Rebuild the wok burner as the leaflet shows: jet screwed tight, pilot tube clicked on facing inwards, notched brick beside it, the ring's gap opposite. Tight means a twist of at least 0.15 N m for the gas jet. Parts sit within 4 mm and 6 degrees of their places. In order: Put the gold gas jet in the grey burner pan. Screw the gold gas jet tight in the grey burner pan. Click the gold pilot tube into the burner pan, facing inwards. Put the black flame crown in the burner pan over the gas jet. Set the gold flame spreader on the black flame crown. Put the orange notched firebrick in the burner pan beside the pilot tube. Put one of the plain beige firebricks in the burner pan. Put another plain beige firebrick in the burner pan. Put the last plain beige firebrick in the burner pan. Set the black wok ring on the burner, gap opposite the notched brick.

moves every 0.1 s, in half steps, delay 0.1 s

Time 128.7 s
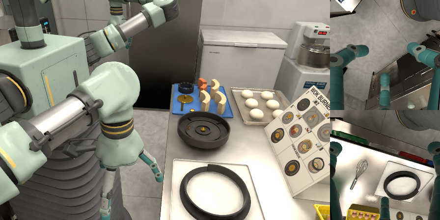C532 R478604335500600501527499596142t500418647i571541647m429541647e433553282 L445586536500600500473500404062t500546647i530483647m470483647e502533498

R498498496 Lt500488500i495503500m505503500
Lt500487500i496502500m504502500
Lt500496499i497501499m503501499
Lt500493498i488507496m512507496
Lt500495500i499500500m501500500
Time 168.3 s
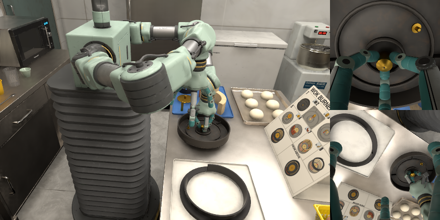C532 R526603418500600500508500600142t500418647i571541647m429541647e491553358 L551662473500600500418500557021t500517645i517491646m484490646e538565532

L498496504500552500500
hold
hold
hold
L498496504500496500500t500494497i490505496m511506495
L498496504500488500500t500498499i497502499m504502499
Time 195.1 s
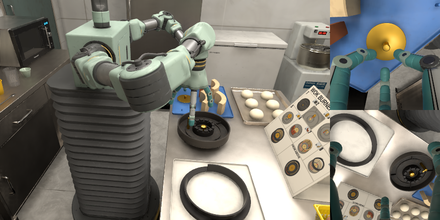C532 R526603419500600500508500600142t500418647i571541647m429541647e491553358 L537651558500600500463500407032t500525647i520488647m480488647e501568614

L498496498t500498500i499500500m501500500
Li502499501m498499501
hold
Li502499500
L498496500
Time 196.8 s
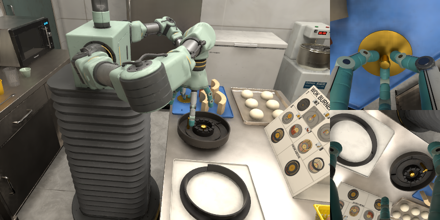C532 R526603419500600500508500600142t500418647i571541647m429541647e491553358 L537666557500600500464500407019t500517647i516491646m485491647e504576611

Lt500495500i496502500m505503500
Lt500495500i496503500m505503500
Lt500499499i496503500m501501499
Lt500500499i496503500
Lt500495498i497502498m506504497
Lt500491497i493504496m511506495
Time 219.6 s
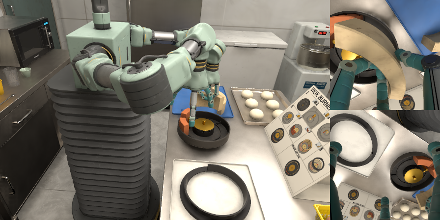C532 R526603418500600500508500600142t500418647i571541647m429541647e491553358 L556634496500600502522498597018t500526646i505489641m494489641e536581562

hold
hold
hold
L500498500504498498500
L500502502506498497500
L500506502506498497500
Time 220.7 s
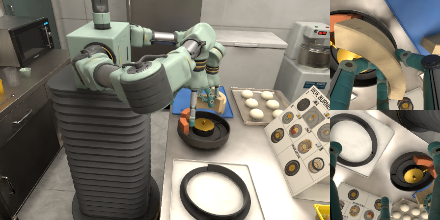C532 R526603418500600500508500600142t500418647i571541647m429541647e491553358 L556638496501600505521495598018t500526646i505489641m494489641e536584561

L498566504
L499562510
L499548510
L499532508
L498518500
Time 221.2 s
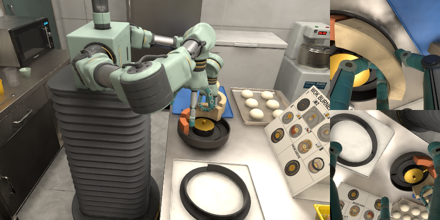C532 R526603418500600500508500600142t500418647i571541647m429541647e491553358 L557652497501600505521495598018t500526646i505489641m494488641e534592561

L498512498
L498508496
L498506498
hold
hold
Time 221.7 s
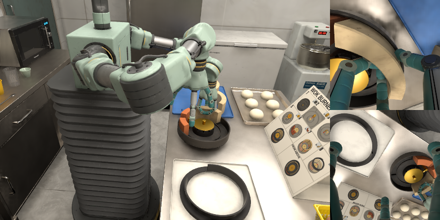C532 R526603418500600500508500600142t500418647i571541647m429541647e491553358 L557655496501600505521495598018t500526646i505489641m494489641e534594560

L498494502
hold
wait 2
L496498500m516516487
L496502500t500477489i490512491m510512491
L496502498t500493497i506503501m494503501
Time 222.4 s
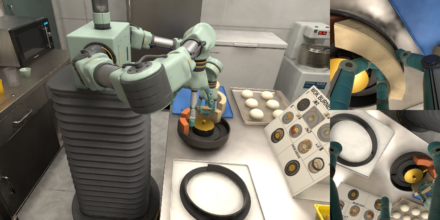C532 R526603418500600500508500600142t500418647i571541647m429541647e491553358 L557654496501600505521495598018t500526646i505489641m494489641e534594560

L496502496t500507500i522494505m479494505
L495500494t500509500i526491506m475492506
L495494494t500509500i527492505m476491505
L498460496i513496502m488496502
L498424500500502500500t500501500i503500500m497500500
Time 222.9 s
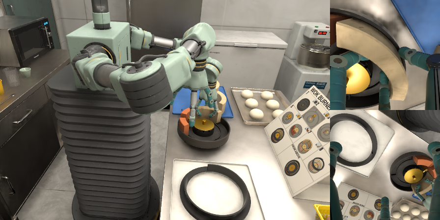C532 R526603418500600500508500600142t500418647i571541647m429541647e491553358 L556655495501600505521495598057t500536647i532481647m469481647e534593559

L507400513500512500500
L517404530500528500500
L540426560498556500500
L559452589498584502500t500501500i501500500m499500500
L575476609496602502500
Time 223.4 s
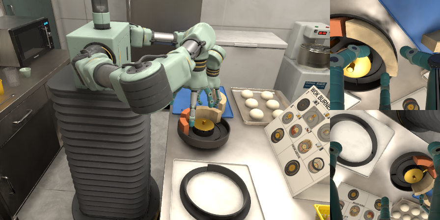C532 R526603418500600500508500600142t500418647i571541647m429541647e491553358 L559639499502600504534495594058t500536647i532482647m468482647e535582563

L580496617498612502500t500502500i501499500m499499500
L580514617496616502500
L580528613498618502500i501499500m499499500
L580540613498618502500t500501500
L575544605500610502500
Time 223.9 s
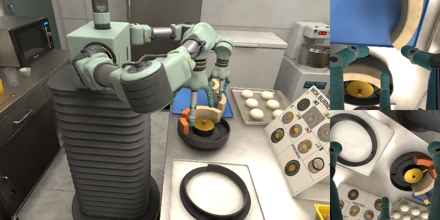C532 R526603419500600500508500600142t500418647i571541647m429541647e491553358 L577639524501600501594499535061t500538647i533481647m467481647e531575577

L552534577500580502500
L526518542500544500500
hold
hold
hold
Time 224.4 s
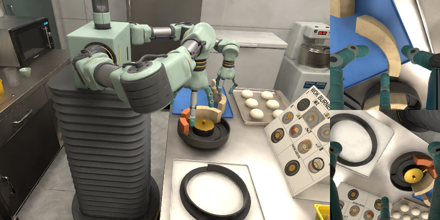C532 R526603419500600500508500600142t500418647i571541647m429541647e491553358 L586645536500600500600500492062t500539647i533481647m466481647e530575579

hold
L496528496500498500500
L495556494500496500500
L493576495
L496570498
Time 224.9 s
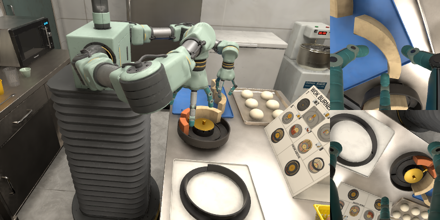C532 R526603418500600500508500600142t500418647i571541647m429541647e491553358 L586650535500600500600500493062t500539647i534481647m466481647e530580578

L496548500
L498526502t500496500i496502500m504502500
Lt500488500i490506500m511506500
Lt500488500i490506500
Lt500488500i489506500m511506500
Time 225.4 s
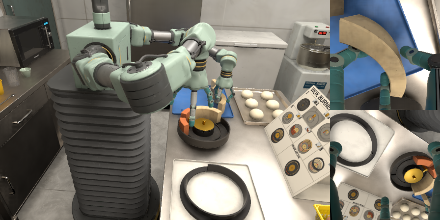C532 R526603419500600500508500600142t500418647i571541647m429541647e491553358 L586659535500600500600500494048t500532647i528484647m472484647e530584577

L500498500t500502500i489506500m511507500
Lt500497499i497502499m503503499
L502498500t500487495i489508494m511508494
L504496500t500476490i479513485m520514485
L504496500t500471486i473518480m527518480
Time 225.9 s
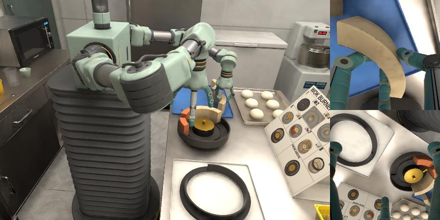C532 R526603418500600500508500600142t500418647i571541647m429541647e491553358 L586659535500600500600500494029t500528647i516488645m485488645e531584576

Li479517484m521517483
Lt500471486i486515489m516516488
hold
Lm515516487
hold
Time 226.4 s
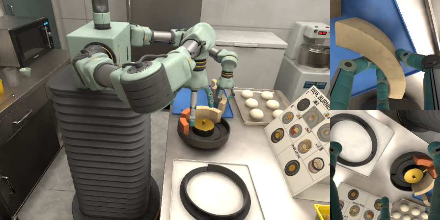C532 R526603419500600500508500600142t500418647i571541647m429541647e491553358 L587659535500600500600500494018t500527646i505489640m494489641e531584576

hold
hold
hold
L498494502
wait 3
L496452496
L495410486
L490378457500504500500
L482374425500506500500
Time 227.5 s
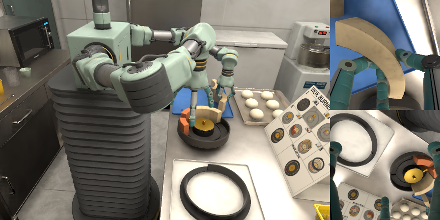C532 R526603419500600500508500600142t500418647i571541647m429541647e491553358 L587651534501600500600499494018t500527646i505489640m494489641e531577576

L478380396500508500500
L476386382502508498500
L476398376502508498500
L473414374502508498500
L471440370500508500500
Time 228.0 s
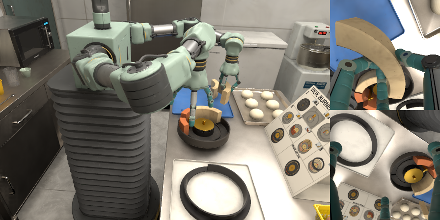C532 R526603418500600500508500600142t500418647i571541647m429541647e491553358 L583628512501600501599499488018t500527646i505489640m494489641e535564563

L471468366500508500500
L470502362500508500500
L472528358500508498500
L470548356500510498500e508546375
L470554362
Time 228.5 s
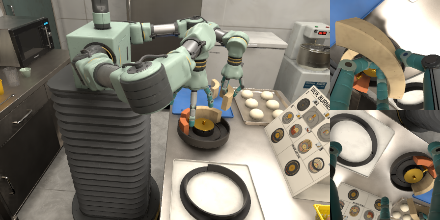C532 R526603418500600500508500600142t500418647i571541647m429541647e491553358 L578626484502600501598499483018t500527646i505489640m494489641e539565540

L478538402500506498500
L487518449
hold
hold
hold
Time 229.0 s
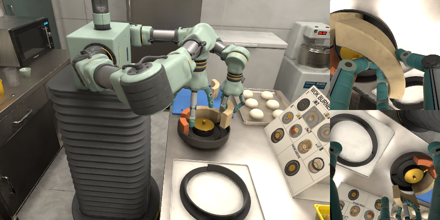C532 R526603418500600500508500600142t500418647i571541647m429541647e491553358 L574633467502600501598498479018t500527646i505489640m494489641e538570529

hold
hold
hold
L496496502
hold
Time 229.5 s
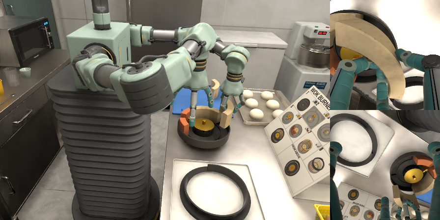C532 R526603418500600500508500600142t500418647i571541647m429541647e491554358 L575633467503600501598498479018t500527646i505489640m494489641e538570529

hold
L496504504500500496500
L496512502499500494500
L496524502
L496534502
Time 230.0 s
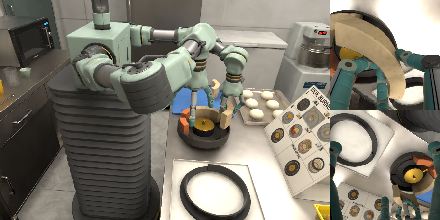C532 R526603418500600500508500600142t500418647i571541647m429541647e491554358 L574635468505600501598496479018t500527646i505489640m494489641e538571530

L496550504
L496562504
L500566502
L502560500
L504546500
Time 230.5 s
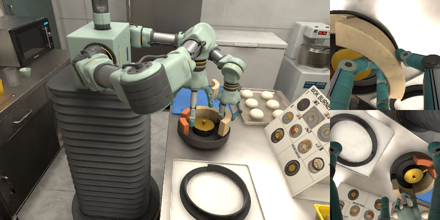C532 R526603418500600500508500600142t500418647i571541647m429541647e491554358 L575647468505600501598495479018t500527646i505489640m494489641e538579529

L500532500
L496518502
L492510503
L492508503
L492506503
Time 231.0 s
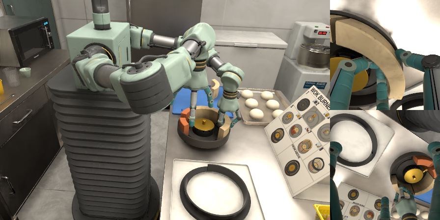C532 R526603418500600500508500600142t500418647i571541647m429541647e491554358 L575654468505600501598495479018t500526646i505489641m494489641e538583528

hold
Li486516488
hold
hold
L498494502
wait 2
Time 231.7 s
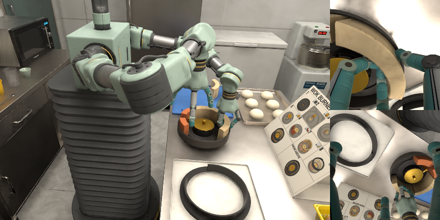C532 R526603418500600500508500600142t500418647i571541647m429541647e491554358 L575654468505600501598495479018t500526646i505489640m494489641e538583528

hold
hold
Li486516487
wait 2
L496500502i485513488m516513487
L494502503t500481491i494507495m506507494
Lt500498498i512497503m489497503
L490502503t500509500i523491506m478491505
L490502505t500510501i526490507m475490506
L490494505t500510501i522495504m479495504
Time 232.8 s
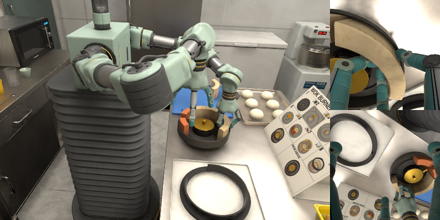C532 R526603418500600500508500600142t500418647i571541647m429541647e491554358 L574655468505600501598495479038t500531646i519484645m481484645e538584529

L494456505t500504500i509500501m491500501
L497418506t500500499i502502500m498502500
L498400524t500498500
L501412552t500499500i499500500
L507446592500500502500
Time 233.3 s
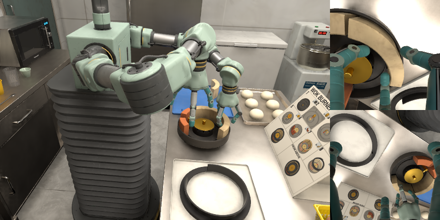C532 R526603418500600500508500600142t500418647i571541647m429541647e491554358 L574643469505600501598495479057t500536646i532482647m468482647e539575533

L513478627t500501500
L515500651
L516508659498500502500m499500500
L514508659498500502500
L514508659t500501500i501500500
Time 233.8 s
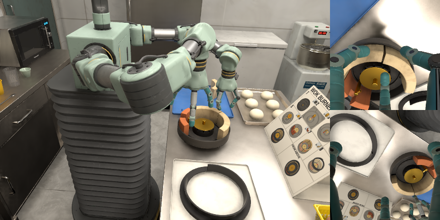C532 R526603418500600500508500600142t500418647i571541647m429541647e491554358 L576640493505600501598496479058t500537646i532482647m468482647e538572553

L514508659500498504500
L516508659
L516508659
L514510661500500502500t500501500i501499500m499499500
L514510661
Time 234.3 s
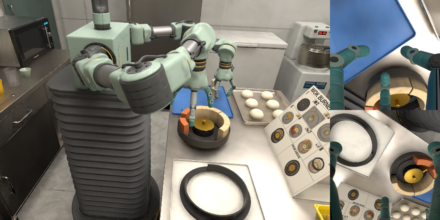C532 R526603418500600500508500600142t500418647i571541647m429541647e490554358 L580642529503600500598497480059t500538646i533482647m468482647e529573581

L514508659500500502500
L516508659500500502500
L514508657
L516508659500500502500
L513508649500498502500
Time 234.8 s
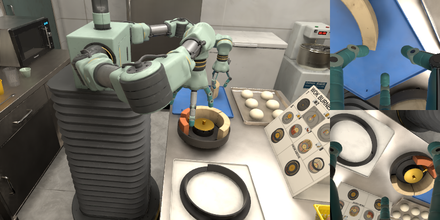C532 R526603419500600500508500600142t500418647i571541647m429541647e491554358 L584645562501600500598499480061t500538646i533481647m467481647e520573595

L509504608
L504502556
L500498516
hold
hold
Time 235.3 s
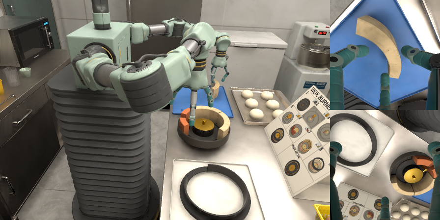C532 R526603419500600500508500600142t500418647i571541647m429541647e491554358 L586646580500600499598500481061t500538646i533481647m467481647e518574598

hold
hold
hold
hold
L498496496
hold
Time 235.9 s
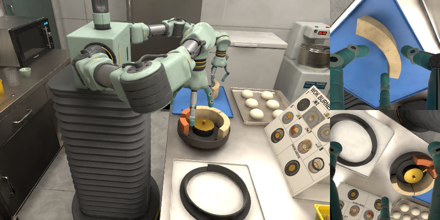C532 R526603419500600500508500600142t500418647i571541647m429541647e491554358 L586646579500600500598500481061t500538646i533481647m467481647e518574598

hold
hold
hold
L496526498500502500500
L494554497
L494572497
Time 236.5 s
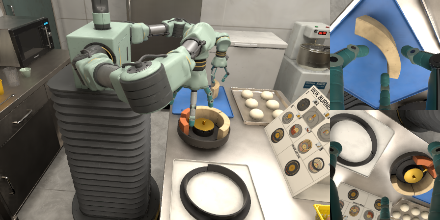C532 R526603419500600500508500600142t500418647i571541647m429541647e491554358 L586649579500600500598500480061t500538646i533481647m467481647e518576597

L494566497
L496544498
L496524498t500496500i496502500m504502500
Lt500488500i489506500m511506500
Li489506500
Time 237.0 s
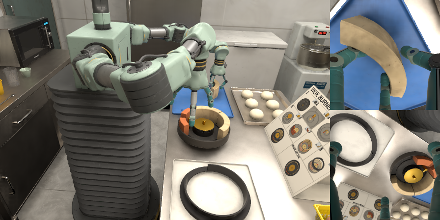C532 R526603419500600500508500600142t500418647i571541647m429541647e491554358 L585659579500600500598500480052t500534646i530483647m471483647e519581596

L500496500t500492501i489507500m511506500
L500498500500502500500t500503500i489507500m511507500
L502498498t500494498i494504497m506504497
L504498498500500500500t500483493i484511490m515510490
Lt500472488i475516481m524515482
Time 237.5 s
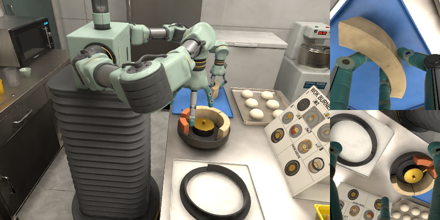C532 R526603419500600500508500600142t500418647i571541647m429541647e491554358 L586659579500600500598500479029t500529647i515488645m485488645e519581596

L504496498500500500500t500472486i476517481m523517482
Lt500471486i482516485m518516486
L500494500500500500500i485515487m515515488
L498494500
hold
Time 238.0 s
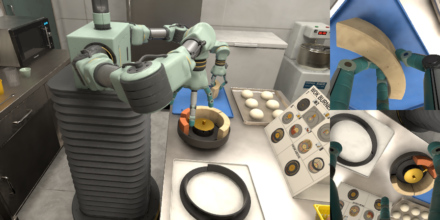C532 R526603419500600500508500600142t500418647i571541647m429541647e491554358 L587659578500600500598500479018t500527646i506489640m494489640e520581595

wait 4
L496492498
hold
hold
hold
R525526506504480500500t500504500i497498500m503498500 L498462500500508500500
R553556511508458499500t500512500i490494500m510494500 L498436500500520500500
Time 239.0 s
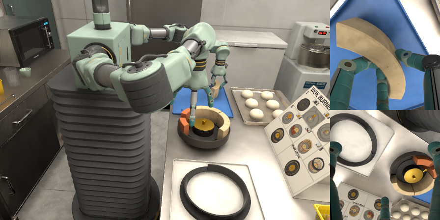C532 R526604419500600500506500600142t500419647i570540647m430540647e491554358 L586658579500600500598500479018t500527646i506489640m494489640e520581595

R580582516510442501500t500512500i490494500m510494500 L498430498500544498500
R588590517512436501500t500509499i491495499m509495499 L498448496500566498500
R588590519512436501500t500506500i491495500m509495500 L496472496500582498500
R586590520512436503500t500505500i490495500m510495500 L496484500500590498500
R586588520512436503500t500505500i490494500m510494500 L496490500500594498500
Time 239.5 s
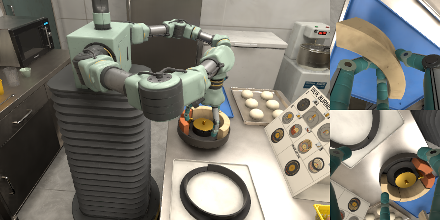C532 R544622423496600508463491593111t500434647i554531647m446531647e501563364 L587649578501600499579499439018t500527646i506489640m495489640e519575597

R586588520510436503500t500507500i490494500m510494500 L496494500500596498500
R586588520511436505500t500508500i490494500m510494500 L498496498500598498500
R588588519509436505500t500508500i490494500m510494500 L498498498500598498500
R588588519509436507500t500508500i490494500m510494500 L498498498498600498500
R582582518509440505500t500508500i490494500m510494500 L496500500498600498500
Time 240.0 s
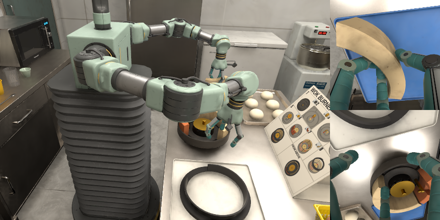C532 R563641427486598511426482565080t500446647i539522647m461522647e514572379 L587650579501600498521498402018t500527646i506489640m495489640e519574597

R558558514506456503500t500509500i489494500m511494500 L496500500498602498500
Rt500511500i489494500m511494500 L496500498498596498500
R506506501t500512500i489494500m511494500 L496496498500570500500
Rt500512500i489494500m511494500
Rt500512500i495497500m505497500
